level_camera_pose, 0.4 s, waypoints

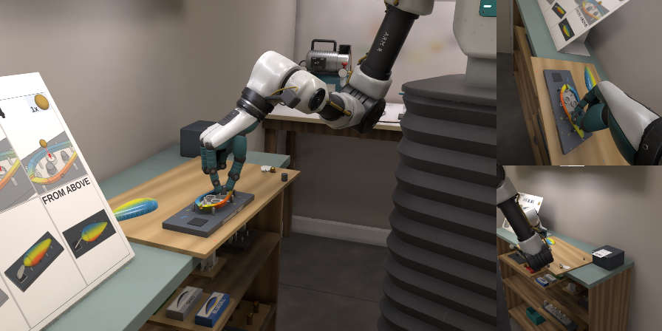R -37 297 876, 0 100 0, -93 0 -38, 0, tips 15 35 125, 16 57 126, 7 44 67, -10 42 61, -21 40 55. Base. Camera 352, 1 28 96, 100 -3 0
R491574469500600500407500462000t500500500i500500500m500500500r500500500l500500500 B500500500

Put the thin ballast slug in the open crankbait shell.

R491575469500600500407500463000t501507497i501493497r501500500
